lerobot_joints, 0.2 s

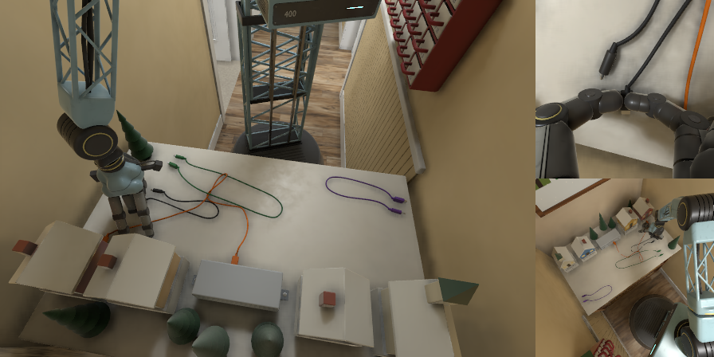R joints 51 62 -3 88 5 29 -55, 492 -581 12, -1 0 -100, 100 -4 -1, 1, tips 0 -15 158, 30 123 158, 0 10 159, -30 123 159. Torso joints 658. Base. Camera 923 -321 676, -52 15 -84, 24 97 2
{"j1.pos": 51.0, "j2.pos": 62.5, "j3.pos": -3.2, "j4.pos": 88.4, "j5.pos": 5.1, "j6.pos": 29.5, "j7.pos": -54.5, "grip.pos": 1, "thumb_x.pos": 0.0, "thumb_y.pos": -14.6, "thumb_z.pos": 158.0, "index_x.pos": 30.3, "index_y.pos": 122.9, "index_z.pos": 158.3, "middle_x.pos": 0.0, "middle_y.pos": 9.6, "middle_z.pos": 158.7, "ring_x.pos": -30.3, "ring_y.pos": 122.7, "ring_z.pos": 158.9, "t1.pos": 657.6, "forward.pos": 0.0, "left.pos": 0.0, "turn_left.pos": 0.0}

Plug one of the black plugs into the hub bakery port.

{"j1.pos": 49.7, "j2.pos": 63.2, "j3.pos": -4.2, "j4.pos": 86.9, "j5.pos": 4.8, "j6.pos": 31.4, "j7.pos": -53.4, "grip.pos": 7, "thumb_x.pos": 0.0, "thumb_y.pos": -17.2, "thumb_z.pos": 158.0, "index_x.pos": 30.3, "index_y.pos": 125.0, "index_z.pos": 156.8, "middle_x.pos": 0.0, "middle_y.pos": 16.6, "middle_z.pos": 160.7, "ring_x.pos": -30.3, "ring_y.pos": 124.5, "ring_z.pos": 156.8, "t1.pos": 657.6, "forward.pos": 0.1, "left.pos": 0.0, "turn_left.pos": 0.0}
